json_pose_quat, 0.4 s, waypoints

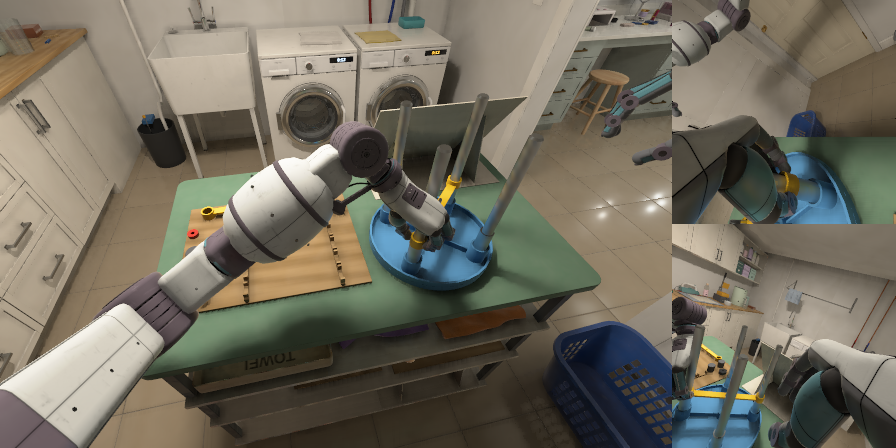R 698 -433 352, 11 38 -92, 75 57 33, 41, tips 21 27 153, 30 88 155, 6 89 154. L 647 -122 133, 31 -19 -93, 42 91 -4, 25, tips 22 -36 153, 30 -82 154, 6 -80 154. Base. Head 6 46. Camera 199 8 618, 69 7 -72, 10 -99 0
{"right": {"position": [0.698, -0.433, 0.352], "rotation": [0.031, -0.418, -0.885, -0.200], "gripper": 0.041, "thumb": [0.021, 0.027, 0.153], "index": [0.030, 0.088, 0.155], "middle": [0.006, 0.089, 0.154]}, "left": {"position": [0.647, -0.122, 0.133], "rotation": [0.177, 0.207, 0.960, -0.059], "gripper": 0.025, "thumb": [0.022, -0.036, 0.153], "index": [0.030, -0.082, 0.154], "middle": [0.006, -0.080, 0.154]}, "base": [0.000, 0.000, 0.000], "head": [0.101, 0.799]}

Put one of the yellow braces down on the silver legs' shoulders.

{"right": {"position": [0.698, -0.434, 0.352], "thumb": [0.022, 0.027, 0.153], "index": [0.030, 0.088, 0.154], "middle": [0.006, 0.088, 0.154]}, "left": {"position": [0.646, -0.122, 0.132], "rotation": [0.175, 0.212, 0.960, -0.056], "gripper": 0.023, "thumb": [0.023, -0.035, 0.153]}}
